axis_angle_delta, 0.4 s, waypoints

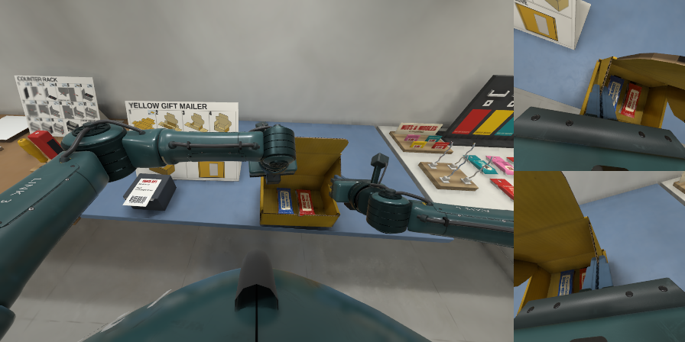R 475 -242 163, 86 -1 -51, -3 -100 -2, 2. L 486 -34 172, 50 3 -87, 8 -100 1, 2. Base. Head 0 45. Camera 110 0 560, 71 0 -71, 0 -100 0

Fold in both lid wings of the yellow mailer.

right position: -1.9 -0.1 -3.1; rotation: 0.02 -1.00 0.02 12.4; gripper: 0.0
left position: -2.3 -0.1 -2.7; rotation: 0.04 -1.00 0.00 15.4; gripper: 0.0
base: 0.0 0.0 0.0
head: -0.1 0.0
